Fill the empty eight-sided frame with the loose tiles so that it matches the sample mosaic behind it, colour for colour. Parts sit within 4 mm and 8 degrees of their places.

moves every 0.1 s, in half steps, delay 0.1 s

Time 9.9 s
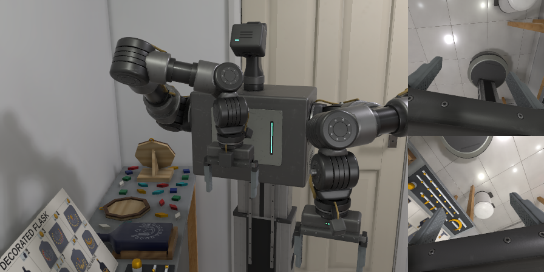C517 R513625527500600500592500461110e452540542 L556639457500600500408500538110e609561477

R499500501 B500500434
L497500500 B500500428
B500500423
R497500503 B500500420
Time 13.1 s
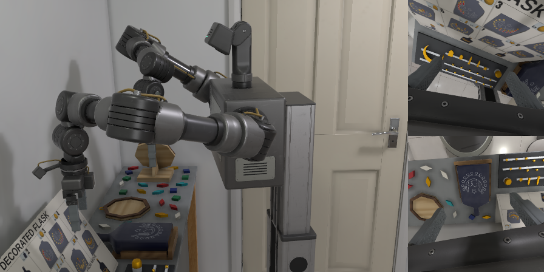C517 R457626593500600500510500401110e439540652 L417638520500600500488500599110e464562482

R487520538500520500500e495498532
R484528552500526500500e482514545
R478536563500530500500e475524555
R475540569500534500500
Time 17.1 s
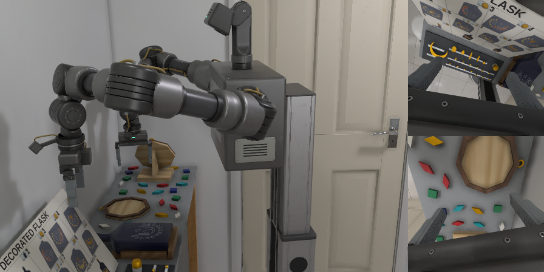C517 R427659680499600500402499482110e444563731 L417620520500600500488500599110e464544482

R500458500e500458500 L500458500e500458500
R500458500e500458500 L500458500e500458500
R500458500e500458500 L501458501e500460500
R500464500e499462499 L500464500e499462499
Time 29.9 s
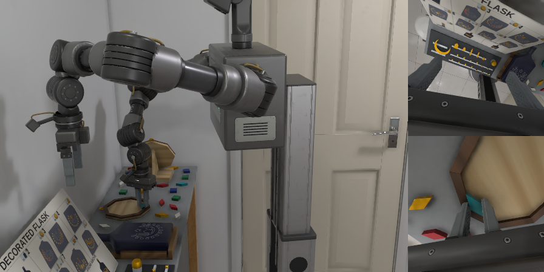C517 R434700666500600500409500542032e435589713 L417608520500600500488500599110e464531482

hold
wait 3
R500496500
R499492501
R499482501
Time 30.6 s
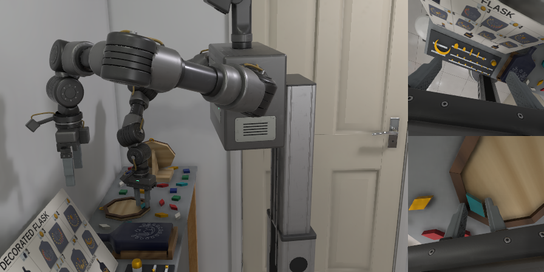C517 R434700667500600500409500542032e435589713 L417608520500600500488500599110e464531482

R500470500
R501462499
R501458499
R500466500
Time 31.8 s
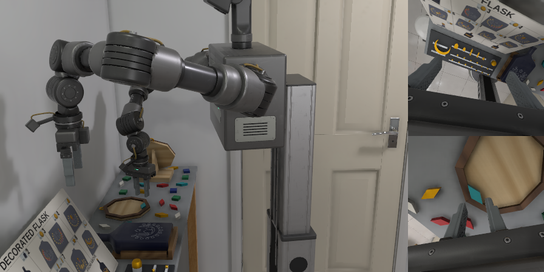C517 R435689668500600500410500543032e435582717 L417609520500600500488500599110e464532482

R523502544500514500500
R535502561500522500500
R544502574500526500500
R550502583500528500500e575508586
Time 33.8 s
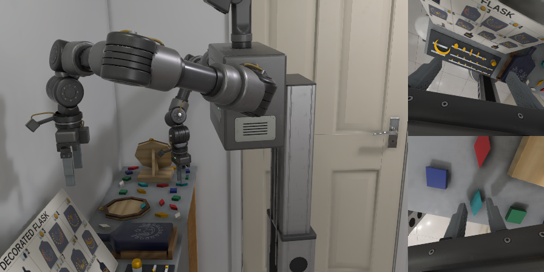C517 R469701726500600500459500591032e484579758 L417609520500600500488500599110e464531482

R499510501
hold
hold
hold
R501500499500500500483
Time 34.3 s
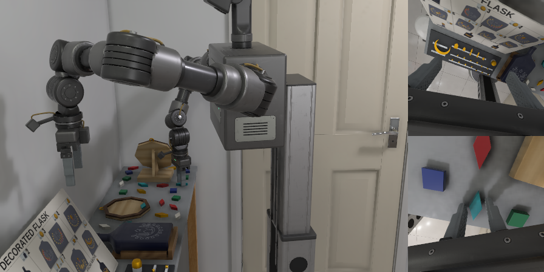C517 R469703726500600500459500591032e484580758 L417608520500600500488500599110e464531482

hold
hold
hold
hold
hold
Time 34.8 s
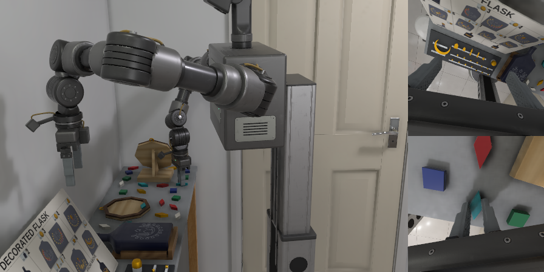C517 R469703726500600500459500591020e484580758 L417608520500600500488500599110e464531482

R500492500
R500480500
R500464500
R497454497
R479452481
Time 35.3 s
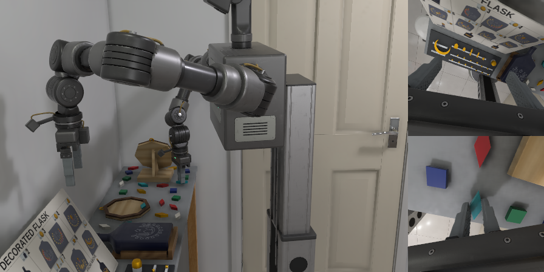C517 R469697726500600500459500591020e487576760 L417609520500600500488500599110e464531482

R457460464500502500500
R434474447
R423488438500504500500
R420496435
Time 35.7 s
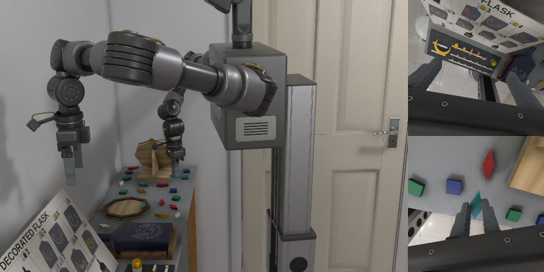C517 R459690718499600500460500592020e478578756 L418608520500600500488500599110e464531482

R422498437501502499500
R423498438500502500500e416514448
R426500438500504500500
R429500441
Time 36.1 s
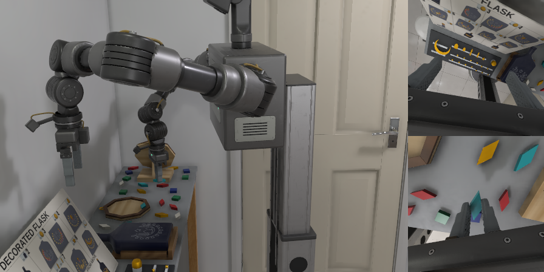C517 R442690704500600500462500593020e461581746 L417609520500600500488500599110e464532482

R431500444500502500500
R438500451500502500500
R444500457
R450498460500502500500
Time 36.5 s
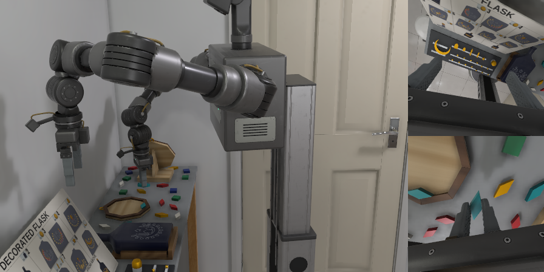C517 R428690693500600500464500593020e450583735 L417609520500600500488500599110e464532482

R454498461
R461502466501502501500
R468510473
R480520486499502501500e485508476
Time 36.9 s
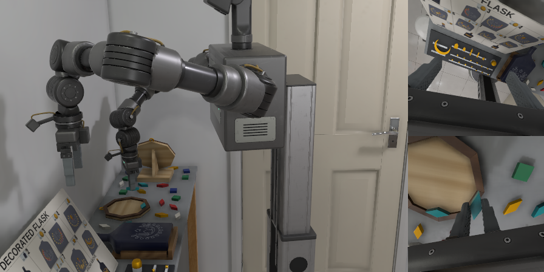C517 R419690685500600501465499594020e443585727 L417608520500600500488500599110e464532482

R492528494
R500526500
R501522501
R501514501
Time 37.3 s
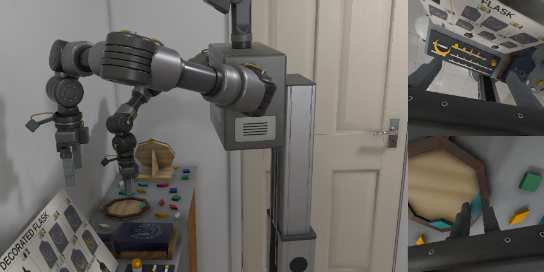C517 R417695684500600500466500594020e442587725 L417609520500600500488500599110e464531482

R501510499
hold
R500500500
hold
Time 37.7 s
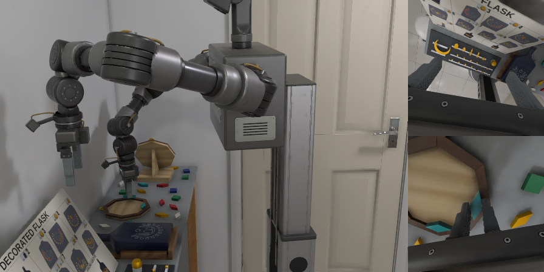C517 R417697684499600500466500594020e442588725 L417609520500600500488500599110e464531482

hold
R501502499
R503506500
R503508500
R501510501
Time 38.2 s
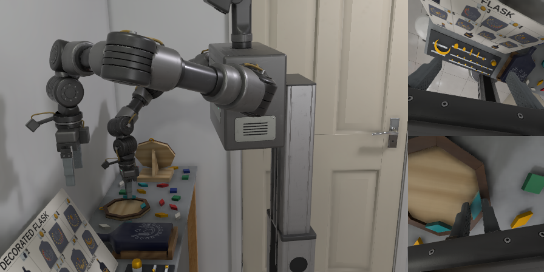C517 R418698684499600500466500594020e443589724 L417608520500600500488500599110e464531482

R501510501
R503508500
R503508500
R500504500
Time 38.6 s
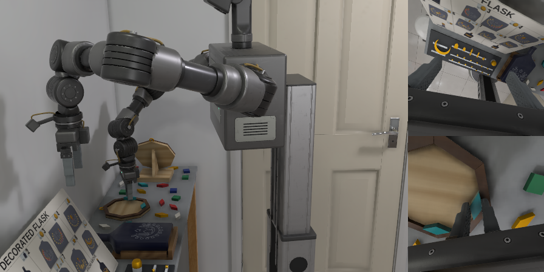C517 R418700684499600500466500594020e443590724 L417608520500600500488500599110e464531482

hold
hold
hold
R500500500501500499514
R500500500501500499512
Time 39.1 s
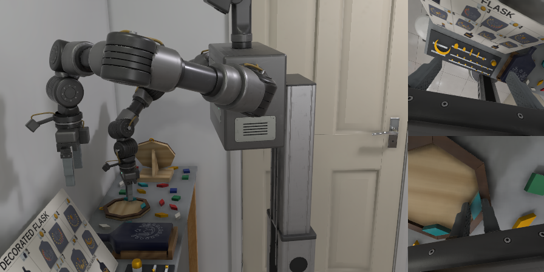C517 R418700684499600500466500594020e443590724 L417608520500600500488500599110e464531482

R500500500500500500500
hold
hold
hold
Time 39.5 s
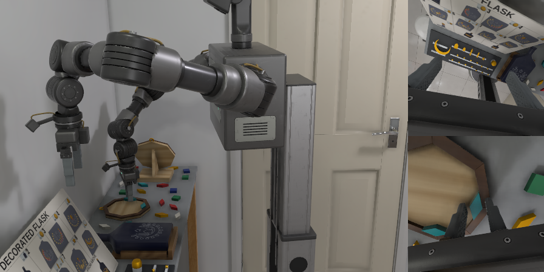C517 R418700684500600500466500594032e443590724 L417608520500600500488500599110e464531482

R500492500
R500480500
R501464504500502500500
R504456513500504500500
R508460543500512500500
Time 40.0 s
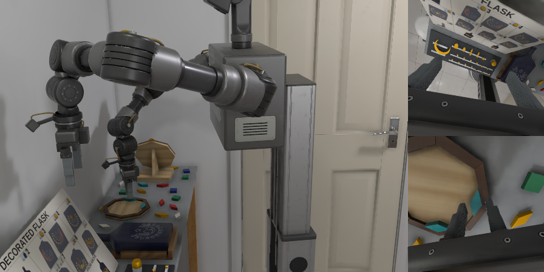C517 R418695685500600500467500594032e443586727 L417609520500600500488500599110e464531482

R512474572500522500500
R517488592500528500500e546478559
R520498598500528500500e550482554
R522504591500528500500e550488549
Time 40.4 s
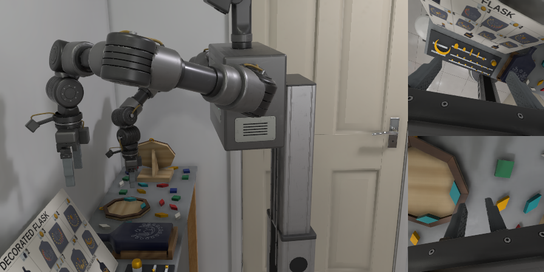C517 R421690700499600500482500598032e453582738 L417609520500600500488500599110e464532482

R520506584500526500500
R515508572500522500500
R512512567500518500500
R509522555500512500500
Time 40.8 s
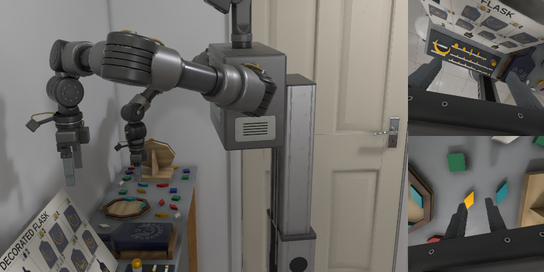C517 R424692717500600500500500600032e461581746 L417608520500600500488500599110e464531482

R505528545500506500500
R502532534
R501530524
R501528513
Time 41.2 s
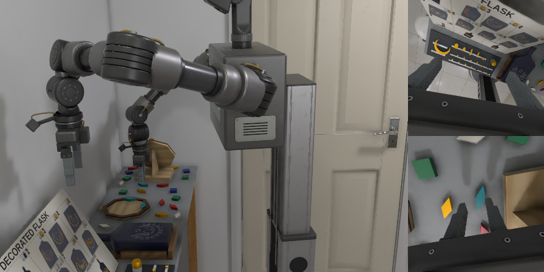C517 R425698726500600500504500600032e463584746 L417608520500600500488500599110e464531482

R501522504
R501516499
R499508499
R500504500
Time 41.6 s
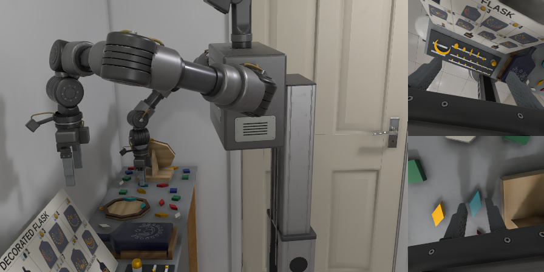C517 R426702727500600500504500600032e462586745 L417608520500600500488500599110e464531482

hold
hold
hold
R500500500500502500483
hold
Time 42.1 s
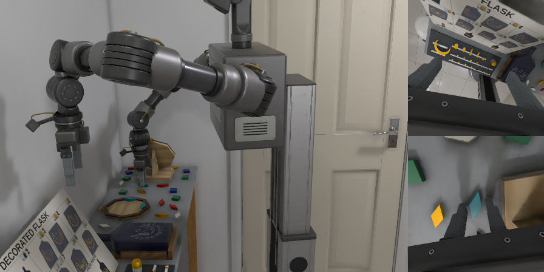C517 R426702727500600500504500600032e462586745 L417608520500600500488500599110e464531482

R500500500500500500500
hold
hold
hold
R501490499
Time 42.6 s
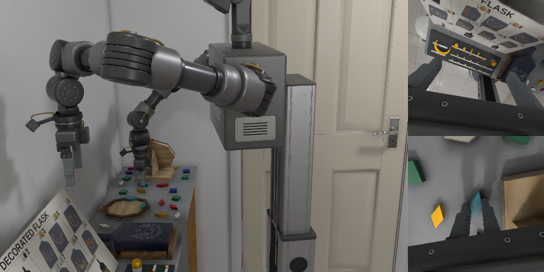C517 R426702727500600500504500600020e462586745 L417608520500600500488500599110e464531482

R501480496
R499466487
R498456472e496474504
R492452449500498500500e484474496
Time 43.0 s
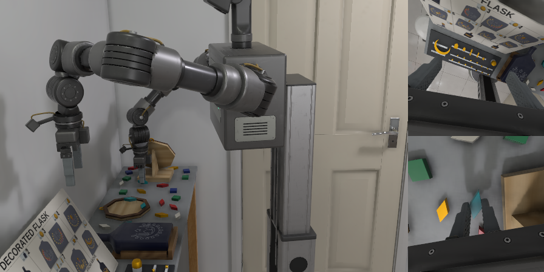C517 R425696724500600500504500600020e463583746 L417608520500600500488500599110e464531482

R490458426500494500500
R490474407501488499500
R491490397501484499500
R489496394500482500500
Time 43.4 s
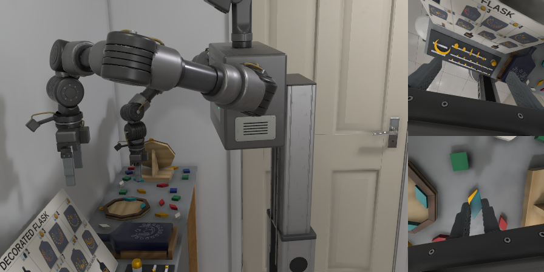C517 R423690706500600501497499600020e456582741 L417608520500600500488500599110e464531482

R489498391499482499500e441512443
R489498394499482499500e440510436
R490498398500484500500e444512431
R489498399500484500500
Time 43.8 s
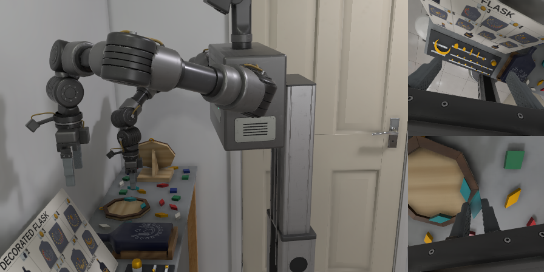C517 R421690684500600500484500599020e444585728 L417608520500600500488500599110e464531482

R490498407500486500500
R491498416500486500500
R492498424500486500500
R492498429500488500500
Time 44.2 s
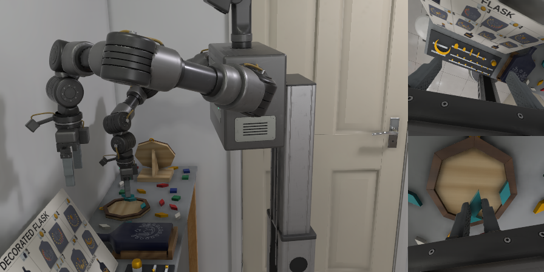C517 R419689665500600500473500596020e435587714 L417609520500600500488500599110e464531482

R492498435500490500500e472502443
R492502441500492500500
R492506452500492500500
R495518469
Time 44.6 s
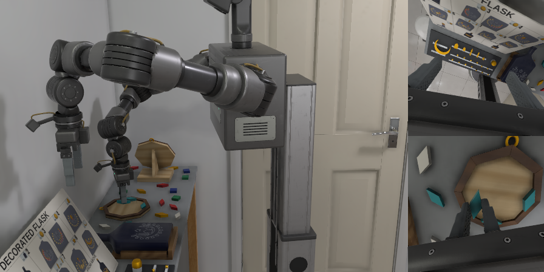C517 R417690653500600501467499594020e431589703 L417609520500600500488500599110e464531482

R496526482499496501500
R499528493
R499524499
R500516500
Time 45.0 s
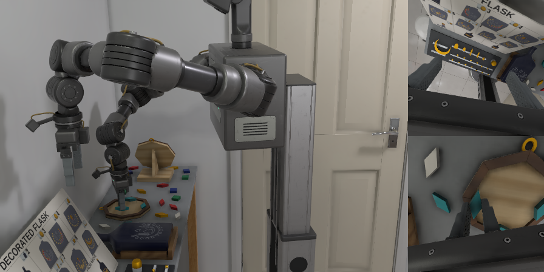C517 R417695651500600500466500594020e431593700 L417608520500600500488500599110e464531482

R500508500
R500504500
hold
hold
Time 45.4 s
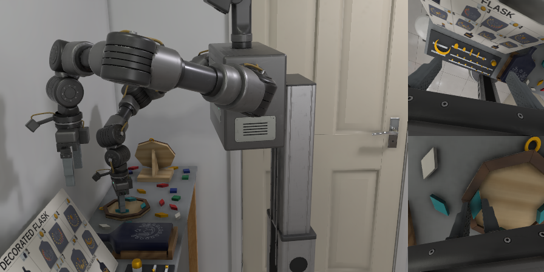C517 R417696651500600500465500594020e431593700 L417608520500600500488500599110e464531482

hold
R501502501
R503506503500502500500
R503510503
R501512501
R501510499
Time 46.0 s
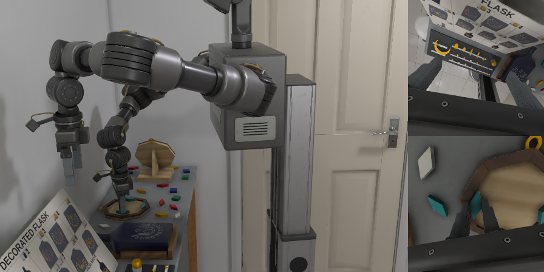C517 R417698651500600500466500594020e432595700 L417608520500600500488500599110e464531482

R501510499
hold
R499504499
hold
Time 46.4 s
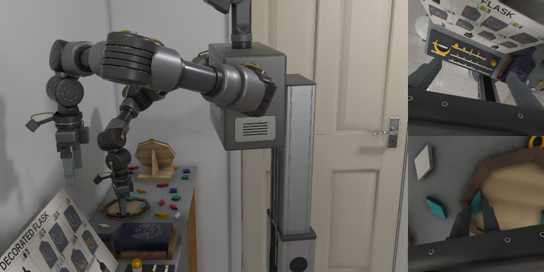C517 R417700651500600500466500594020e432596699 L417608520500600500488500599110e464531482

R501500499
hold
hold
R500500500
hold
R499500499
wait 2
R500500500500500500514
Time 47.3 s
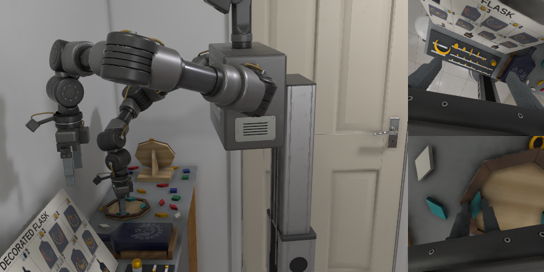C517 R417700651500600500466500594020e432596699 L417608520500600500488500599110e464531482

R500500500500500500512
hold
hold
hold
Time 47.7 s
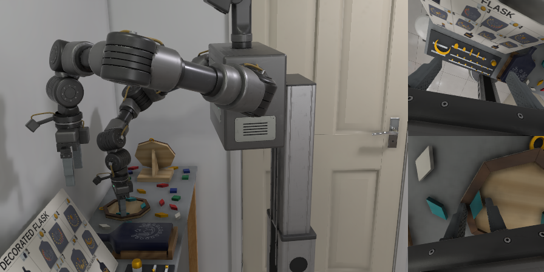C517 R417700651500600500466500594032e432596699 L417608520500600500488500599110e464531482

hold
R500492500
R500482500
R500466497e491474503
R503456489
R510458468500504500500
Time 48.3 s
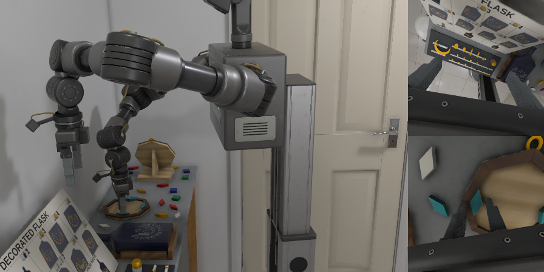C517 R417695650499600500466500594032e430591699 L417608520500600500488500599110e464531482

R518474446500506500500
R519490437501508499500
R518504438501508499500
R513520453
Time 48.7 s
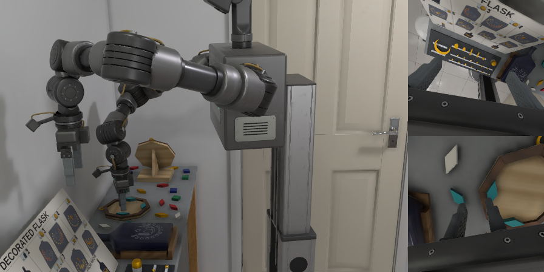C517 R420690639500600500471500596032e428592690 L417608520500600500488500599110e464531482

R512534469500504500500
R507538485
R503534494
R499528499e503510494
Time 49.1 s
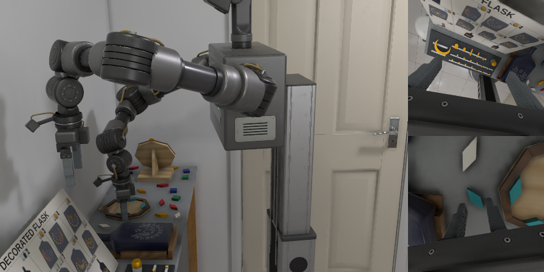C517 R422697634500600501473499596032e429598685 L417608520500600500488500599110e464531482

R500524500
R500516500
R501508501
R500504503
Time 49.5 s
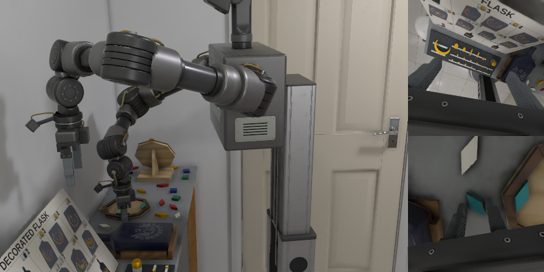C517 R422702633500600501473499596032e430600684 L417609520500600500488500599110e464531482

hold
R500500500
hold
R500500500500500500483
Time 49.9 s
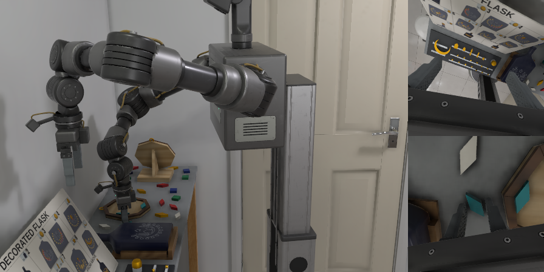C517 R422702634500600501473499596032e430600684 L417608520500600500488500599110e464531482

R500500500
hold
hold
hold
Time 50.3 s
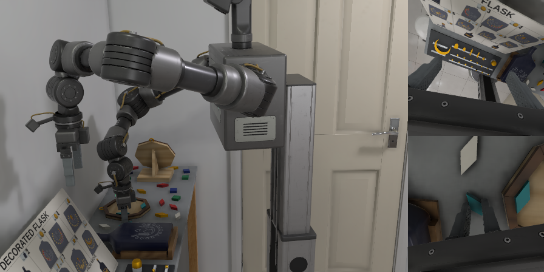C517 R422702633500600501473499596020e430600684 L417608520500600500488500599110e464531482

hold
R500492500
R501482501
R501464501
R500450506500496500500
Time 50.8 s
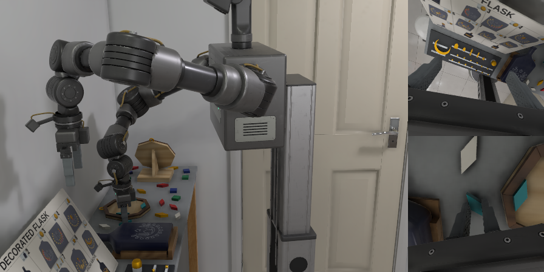C517 R422698634500600501473499596020e429598685 L417609520500600500488500599110e464531482

R491450517500486500500
R481460532500476500500
R474478542499470499500
R471492548499466499500
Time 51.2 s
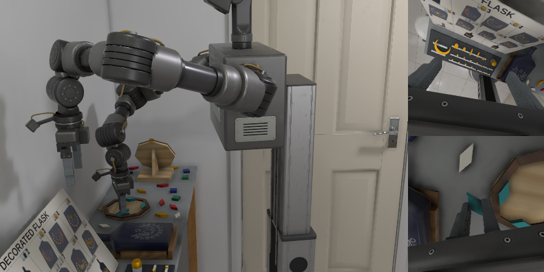C517 R419690639500600500459500591020e428591692 L417608520500600500488500599110e464531482

R471500548500466500500e501478527
R473500546501466501500
R475498544500468500500
R474498542500472500500
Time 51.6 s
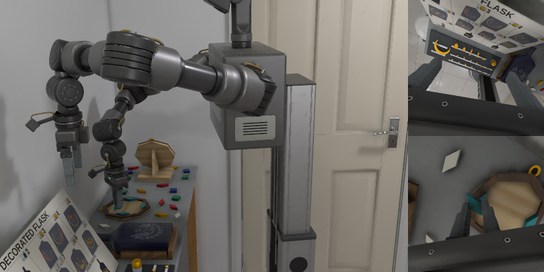C517 R413690649500600500438500578020e428587698 L417609520500600500488500599110e464531482

R474498539500472500500
R475500538500474500500
R477498534500476500500
R480498531501476501500
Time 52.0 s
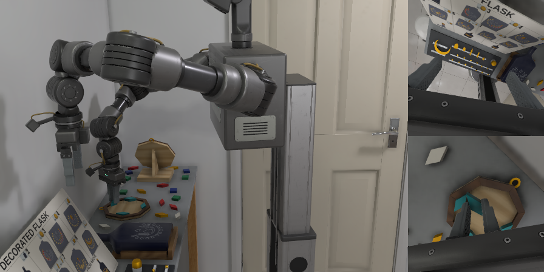C517 R407690657500600500424500565020e429584702 L417608520500600500488500599110e464531482

R481498529501478501500
R483498528500480500500
R484496527500482500500
R486498525500482500500
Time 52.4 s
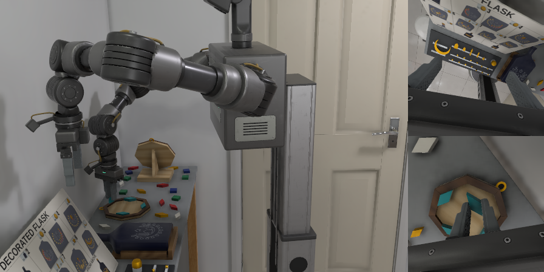C517 R404689663500600500415500552020e430582704 L417608520500600500488500599110e464531482

R486498522500484500500
R486500520500486500500
R490508515500488500500
R494518511500492500500e499504496
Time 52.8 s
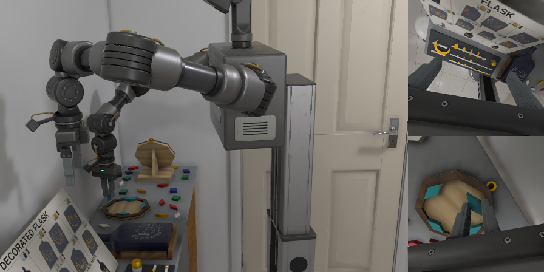C517 R401689667500600500410500543020e430582705 L417608520500600500488500599110e464531482

R498524507
R499524501
R500520500
R500514500
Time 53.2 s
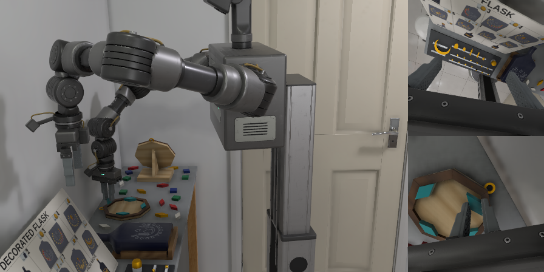C517 R400694668500600500409500541020e430584704 L417608520500600500488500599110e464531482

R501510501
R501508501
hold
hold
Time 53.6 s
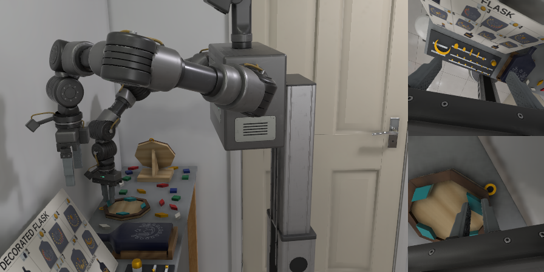C517 R400696668500600500409500542020e430586703 L417608520500600500488500599110e464531482

hold
R500502497500498500500
R501506496
R503510497
R501512499
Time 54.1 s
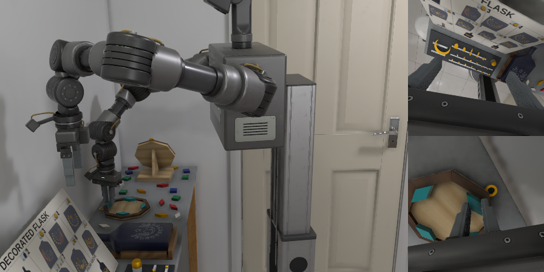C517 R401697668500600500409500541020e430586703 L417608520500600500488500599110e464531482

R500514500
R500512500
R500508500
R497502500
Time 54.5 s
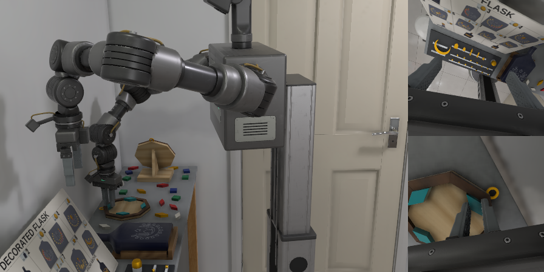C517 R401700668500600500409500541020e430588702 L417608520500600500488500599110e464531482

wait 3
R499500501
hold
R500500503
hold
